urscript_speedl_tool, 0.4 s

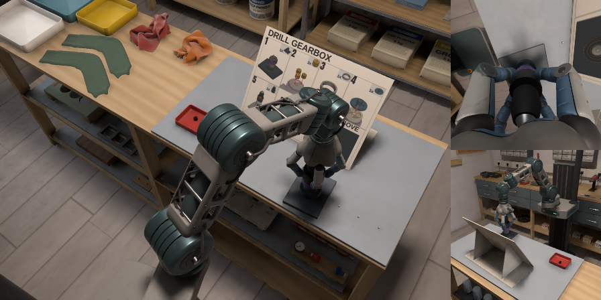R 189 937 612, 0 100 0, 100 0 -8, 52, tips 0 -36 156, 35 0 157, 0 35 157, -36 0 157. Camera 1063, -5 80 60, 100 6 0

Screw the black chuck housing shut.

speedl(in_tool([-0.002, -0.002, 0.001, -0.01, 0.00, 1.95]), a=5)
rq_move(196)
set_thumb([0.000, 0.000, 0.000])
set_index([0.000, 0.000, 0.000])
set_middle([0.000, 0.000, 0.000])
set_ring([0.000, 0.000, 0.000])
